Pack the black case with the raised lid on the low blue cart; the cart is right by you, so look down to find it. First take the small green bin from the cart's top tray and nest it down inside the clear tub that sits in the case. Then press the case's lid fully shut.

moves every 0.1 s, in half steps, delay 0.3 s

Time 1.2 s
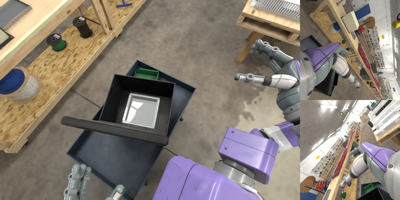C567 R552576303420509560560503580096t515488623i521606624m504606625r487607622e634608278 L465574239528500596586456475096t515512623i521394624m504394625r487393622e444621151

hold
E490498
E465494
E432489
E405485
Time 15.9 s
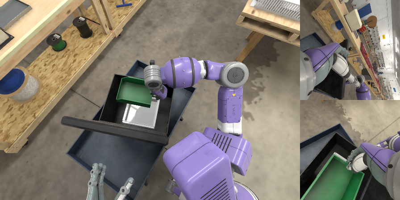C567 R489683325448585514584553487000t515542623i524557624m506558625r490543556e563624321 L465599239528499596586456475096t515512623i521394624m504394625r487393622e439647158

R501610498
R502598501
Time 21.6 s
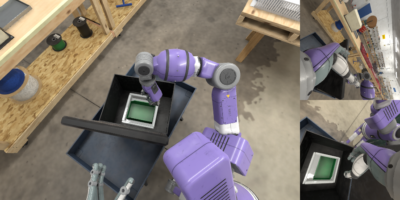C567 R484662317454589505567538437045t515517624i523577625m506577625r490540566e558621319 L465599239528499596586456475096t515512623i521394624m504394625r487393622e439647158

R509442478481530512500t501498500
R508442476481532512500t501497500i500503500m500503500
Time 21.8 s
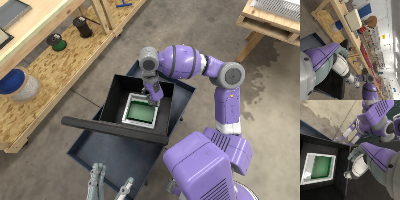C567 R485655314451587505558537427048t514516624i523578625m506578625r490540566e562620319 L465599239528499596586456475096t515512623i521394624m504394625r487393622e439647158

R508444476481532512500
R509442475481532512500t500496500i500503500m500503500
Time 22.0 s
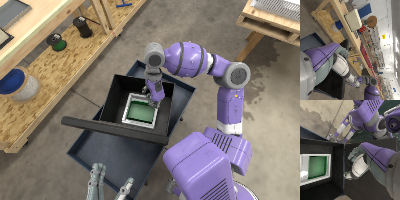C567 R486649312448585505547534419051t514514624i523580625m506580625r490540566e565619318 L465599239528499596586456475096t515512623i521394624m504394625r487393622e439647158

R509442475481532512500t500498500
R509442475481532512500t500496500i500504500m500503500
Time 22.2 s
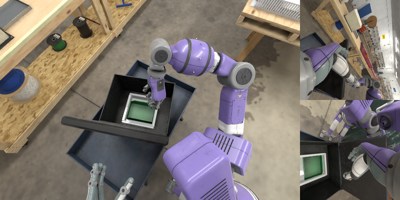C567 R486643309445583505536529411054t515513624i523581625m506581625r490540566e569619318 L465599239528499596586456475096t515512623i521394624m504394625r487393622e439647158

R509444475482532510500t500498500i500502500e531500496
R510444473482532510500t500496500i500503500m500504500
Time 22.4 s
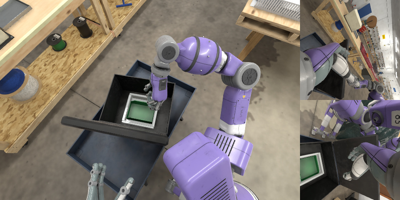C567 R487637307442581506524524406057t515511624i523583625m506583625r490540566e573618317 L465599239528499596586456475096t515512623i521394624m504394625r487393622e439647158

R507442469481532512500t500498500
R503446450481530512500t500496500i500504500m500504500
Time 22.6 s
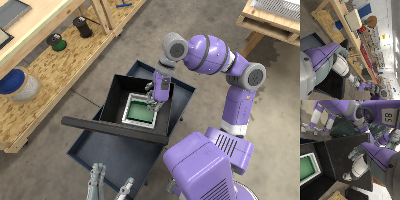C567 R488631304440579508512519403061t515509624i523585625m506584625r490540566e576618316 L465599239528499596586456475096t515512623i521394624m504394625r487393622e439647158

R498454428481528512500
R490470407488522509500
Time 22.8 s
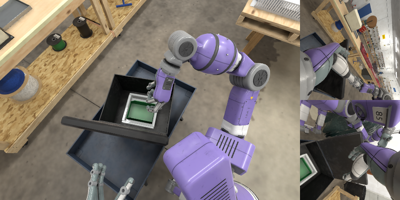C567 R489625301438578510499513401064t515507624i523586625m506586625r490540566e579617315 L465599239528499596586456475096t515512623i521394624m504394625r487393622e439647158

R484488396492514505500
R478504395496506502500
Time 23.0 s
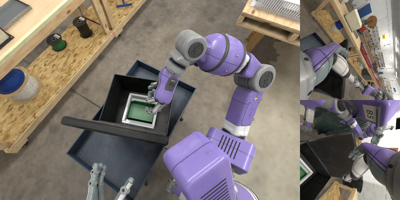C567 R489620297436576512491507401066t515506624i523587625m506588625r490540566e581616314 L465599239528499596586456475096t515512623i521394624m504394625r487393622e439647158

R479512402e490474475
R484510427
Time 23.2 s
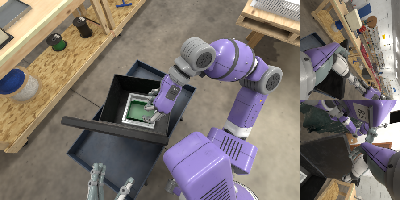C567 R488617288435575514481502402070t515505624i523589625m506589625r490540566e584614311 L465599239528499596586456475096t515512623i521394624m504394625r487393622e439647158

R489508449
R494504475
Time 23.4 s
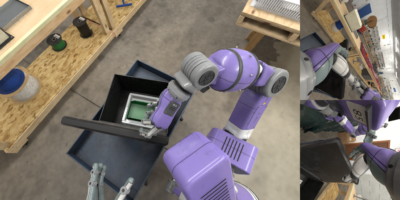C567 R485617274435575515478500402070t515504624i523589625m506589625r490540566e583609306 L465599239528499596586456475096t515512623i521394624m504394625r487393622e439647158

hold
hold
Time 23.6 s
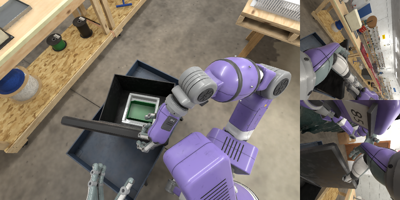C567 R484618267435574515478500402070t515504624i523589625m506589625r490540566e582607304 L465599239528499596586456475096t515512623i521394624m504394625r487393622e439647158

R500500500
R500504500
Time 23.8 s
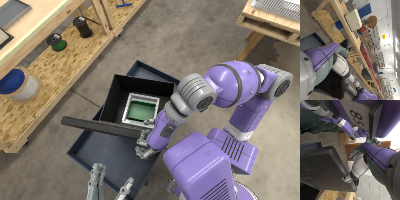C567 R483618265435574514479500402070t515504624i523589625m506589625r490540566e582607304 L465599239528499596586456475096t515512623i521394624m504394625r487393622e439647158

R501522506
R502542515
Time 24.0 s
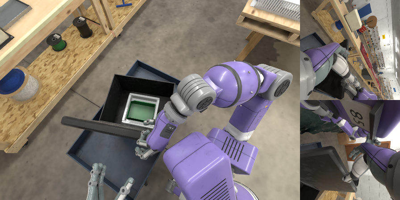C567 R483618265435574514479500402070t515504624i523589625m506589625r490540566e582607304 L465599239528499596586456475096t515512623i521394624m504394625r487393622e439647158

R506556525499500502500
R510558537496500502500
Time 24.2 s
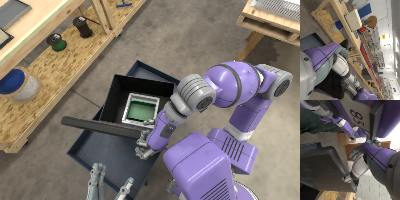C567 R483619265435574514479500402070t515504624i523589625m506589625r490540566e582608304 L465599239528499596586456475096t515512623i521394624m504394625r487393622e439647158

R515536566491500504500
R519508594483500504500
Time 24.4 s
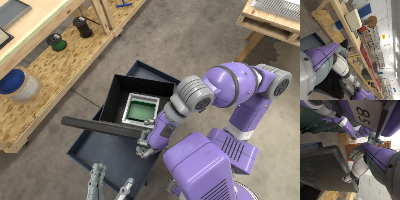C567 R483623266435574514479500402070t515504624i523589625m506589625r490540566e583609305 L465599239528499596586456475096t515512623i521394624m504394625r487393622e439647158

R523498611479500503500
R524504616479500503500i501498500e516574546
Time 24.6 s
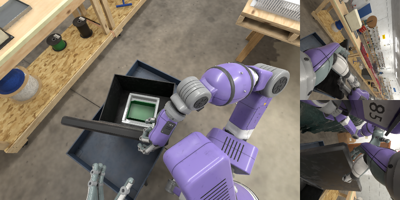C567 R484629270434574513479499402070t515504624i523589625m506589625r490540566e586613309 L465599239528499596586456475096t515512623i521394624m504394625r487393622e439647158

R524512616479500503500m500498500
R524520616478500505500
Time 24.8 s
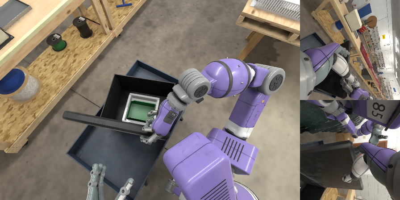C567 R486629279432573509479492403072t515504624i523591625m506591625r490540566e588619314 L465599239528499596586456475096t515512623i521394624m504394625r487393622e439647158

R524532614478500505500
R523542611478502505500m501498500
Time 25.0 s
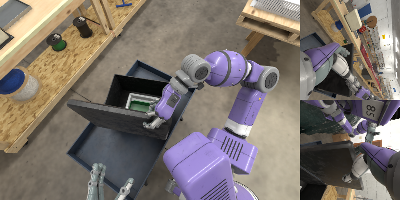C567 R489630293431572501479482404071t515504624i523590625m506590625r490540566e591631320 L465599239528499596586456475096t515512623i521394624m504394625r487393622e439647158

R521552603480502506500
R521562595478500505500i501498501m500500501
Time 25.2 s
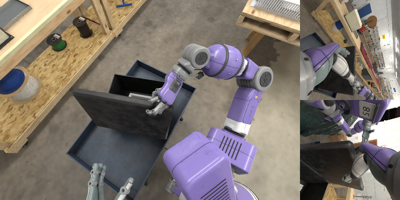C567 R492632305430571495480473406071t515504624i524590625m506590625r490540566e592638323 L465599239528499596586456475096t515512623i521394624m504394625r487393622e439647158

R518572589478500505500m500501500
R517576583478502505500
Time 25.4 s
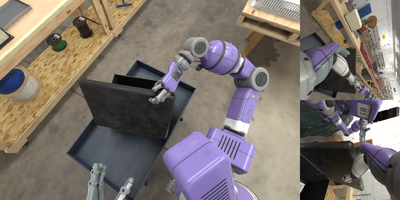C567 R494635313429569491480467408071t515504624i524590625m506589625r490540566e593641324 L465599239528499596586456475096t515512623i521394624m504394625r487393622e439647158

R516584576478502505500i500499500
R515590571478502505500i499500500
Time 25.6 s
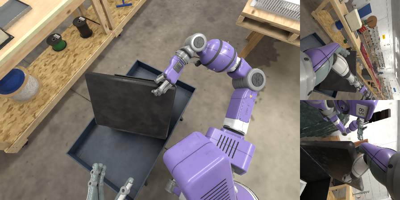C567 R497644326427566483481457412070t515504624i524589626m507589626r490540566e593648326 L465599239528499596586456475096t515512623i521394624m504394625r487393622e439647158

R512598564475502506500i499501499
R511598554477500507500
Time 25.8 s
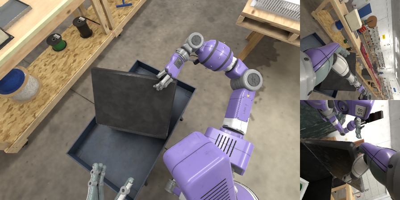C567 R498652334425563479482450416070t515504624i525588626m507589625r490540566e593652327 L465599239528499596586456475096t515512623i521394624m504394625r487393622e439647158

R509598546478500505500
R507588535478500505500
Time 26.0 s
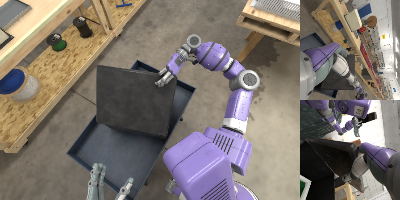C567 R500661341424559474483442420070t515504624i524588626m507589625r490540566e592654328 L465599239528499596586456475096t515512623i521394624m504394625r487393622e439647158

R505580526476502504500t500501500
R502566520478502505500
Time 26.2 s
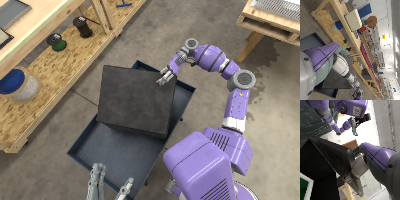C567 R501672346422554469485435426071t515504624i524589625m507590625r490540566e588655330 L465599239528499596586456475096t515512623i521394624m504394625r487393622e439647158

R502554520481502504500
R502540520487500502500
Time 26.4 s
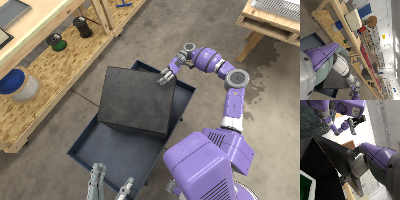C567 R502679349422551465486430430071t515504624i524589625m507590625r490540566e585656331 L465599239528499596586456475096t515512623i521394624m504394625r487393622e439647158

R502526523
R505518526504500498500
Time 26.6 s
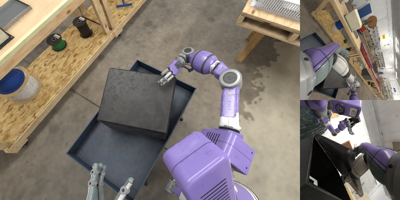C567 R502687351420545461487423438071t515504624i524589625m507590625r490540566e578660333 L465599239528500596586456475096t515512623i521394624m504394625r487393622e439647158

R506518528508500498500
R505524522
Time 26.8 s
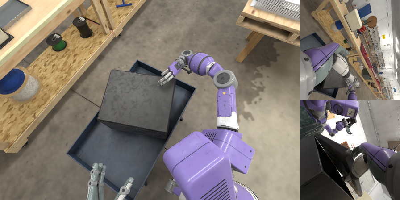C567 R502690353420543459487421441070t515504624i524589625m507590625r490540566e576661333 L465599239528500596586456475096t515512623i521394624m504394625r487393622e439647158

R503536514500500500500
R501540506494500501500
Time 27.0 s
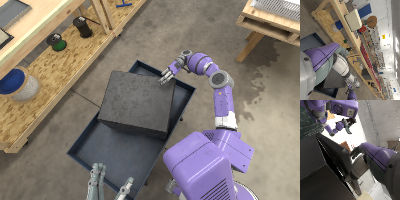C567 R503692357420544459487421439070t515504624i524589625m507590625r490540566e571663334 L465599239528499596586456475096t515512623i521394624m504394625r487393622e439647158

R501534503
R500526500
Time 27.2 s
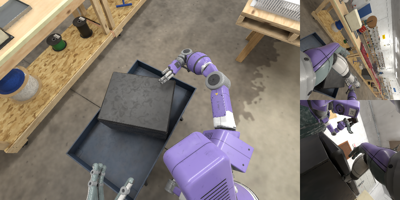C567 R504695359420545460487422438070t515505624i524589625m507590625r490540566e567667334 L465599239528499596586456475096t515512623i521394624m504394625r487393622e439647158

R500512500
hold
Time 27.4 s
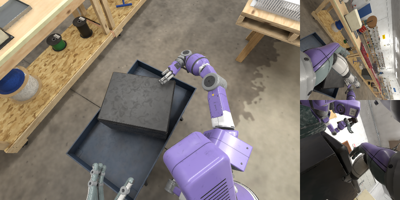C567 R504700359420544459487421440070t515505624i524589625m507590625r490540566e565670334 L465599239528500596586456475096t515512623i521394624m504394625r487393622e439647158

Ri501496501
R498504499i501495501
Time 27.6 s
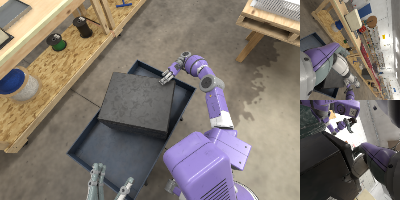C567 R504701359420543459488421440071t515505624i523592625m507590625r490540566e564671334 L465599239528499596586456475096t515512623i521394624m504394625r487393622e439647158

R500502500i502494501
R503486502i502494501
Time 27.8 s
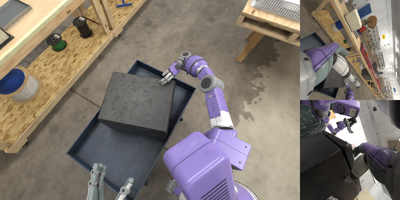C567 R504701359420543459488421441072t515505624i523593625m507590625r490540566e564671334 L465599239528499596586456475096t515512623i521394624m504394625r487393622e439647158

R511466502t500497500i502496501m500503500
R525444501i501499501
R542430500i500503500m500502500
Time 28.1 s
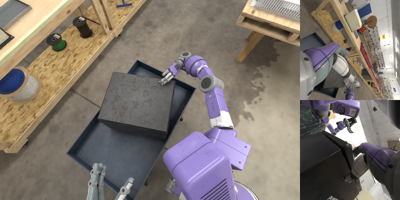C567 R504701359420543459488421441071t515505624i523592625m507590625r490540566e565670334 L465599239528499596586456475096t515512623i521394624m504394625r487393622e439647158

R560430498t500493500i499509499m500506500
R572436493t500497500i499505499m500502500
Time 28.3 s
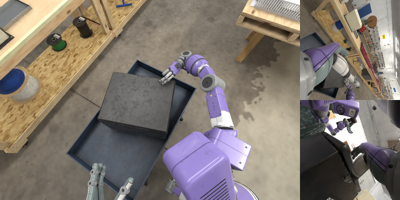C567 R505697359420544459487421440071t515503624i525588626m507591625r490540566e569666334 L465599239528499596586456475096t515512623i521394624m504394625r487393622e439647158

R574444492500500500500t500493500i499508500m500507500
R568450493t500498500i500503500m500502500
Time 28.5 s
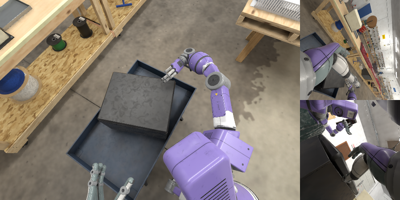C567 R510689359420544459487421440074t515502624i525590626m507592625r490540566e576662333 L465599239528499596586456475096t515512623i521394624m504394625r487393622e439647158

R550462496t500493499i500504500m500507500
R533476497t500492499i500507499m500508500
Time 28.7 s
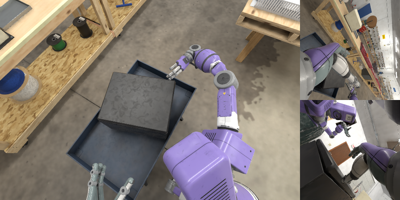C567 R516684359420544459487421440082t515498624i524595625m507595625r490540566e581661332 L465599239528499596586456475096t515512623i521394624m504394625r487393622e439647158

R515488498
hold
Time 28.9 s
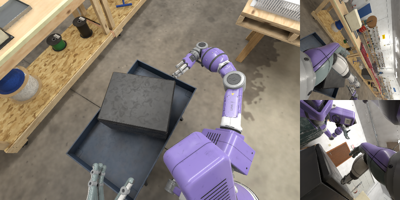C567 R525678358420544460487421440088t515495624i524598626m507598625r490540566e591661329 L465599239528499596586456475096t515512623i521394624m504394625r487393622e439647158

hold
hold
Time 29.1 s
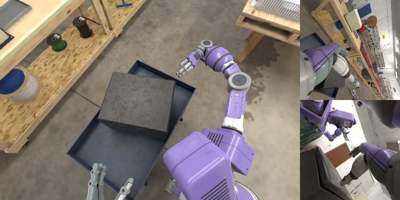C567 R528676358420544460487421440096t515489623i524604625m507604625r490540566e593662329 L465599239528499596586456475096t515512623i521394624m504394625r487393622e439647158

hold
hold
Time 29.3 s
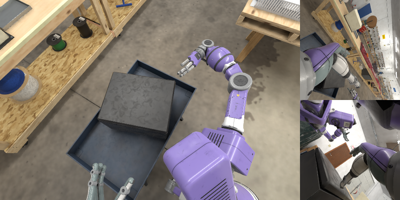C567 R528676358420544460487421440096t515487623i524606624m507606625r490540566e593662329 L465599239528499596586456475096t515512623i521394624m504394625r487393622e439647158

hold
hold
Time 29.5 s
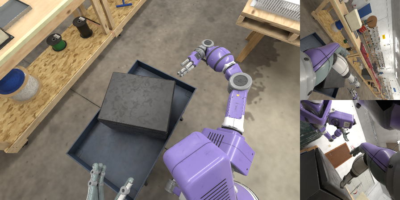C567 R528676358420544459487421440096t515487623i524606624m507606625r490540566e593662329 L465599239528499596586456475096t515512623i521394624m504394625r487393622e439647158

hold
hold
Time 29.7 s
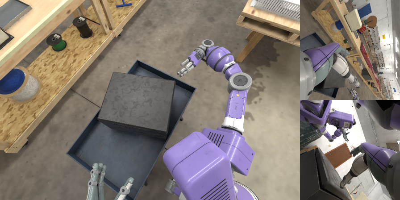C567 R528676358420544459487421440096t515487623i524606624m507606625r490540566e593662329 L465599239528499596586456475096t515512623i521394624m504394625r487393622e439647158

hold
hold
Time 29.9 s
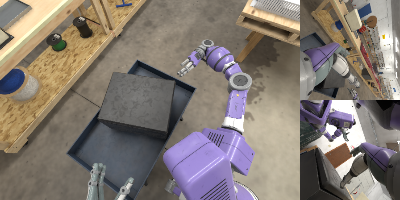C567 R528676358420544459487421440096t515487623i524606624m507606625r490540566e593662329 L465599239528499596586456475096t515512623i521394624m504394625r487393622e439647158

hold
